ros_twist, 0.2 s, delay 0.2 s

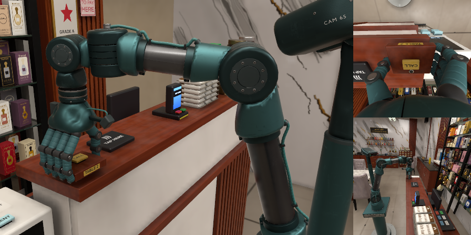R 465 189 36, 0 0 -100, -1 100 0, 95, tips 0 -59 145, 35 54 147, 12 53 147, -12 53 147, -35 53 147. Camera -76 679 386, 47 -82 -32, -86 -51 3

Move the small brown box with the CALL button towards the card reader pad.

twist: {linear: {x: 0.118, y: -0.064, z: -0.032}, angular: {x: 0.01, y: 0.00, z: -0.04}}
gripper: {position: 0.080}
thumb: {thumb_x: 0.000, thumb_y: -0.016, thumb_z: 0.001}
index: {index_x: 0.000, index_y: 0.004, index_z: 0.005}
middle: {middle_x: 0.000, middle_y: 0.005, middle_z: 0.000}
ring: {ring_x: 0.000, ring_y: 0.005, ring_z: 0.000}
little: {little_x: 0.000, little_y: 0.005, little_z: 0.000}
